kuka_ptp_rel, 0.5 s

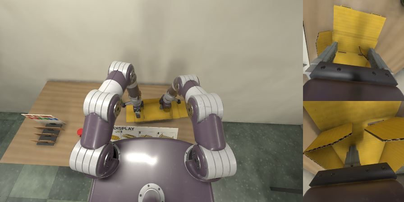R joints -9 67 36 55 37 26 -122, 473 -66 18, -3 26 -97, -99 -12 0, 0. L joints -12 61 25 85 -2 9 -69, 429 115 48, 1 0 -100, 99 13 1, 94. Torso joints 855. Base. Camera 5 3 915, 51 1 -86, 3 -100 0

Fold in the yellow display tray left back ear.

R: PTP_REL {A1 -0.02, A2 -0.08, A3 0.06, A4 0.05, A5 0.06, A6 -0.05, A7 -0.05}
L: PTP_REL {A1 -5.41, A2 0.89, A3 -0.56, A4 -1.61, A5 0.25, A6 1.28, A7 5.15}
L: GRIP(94.0)
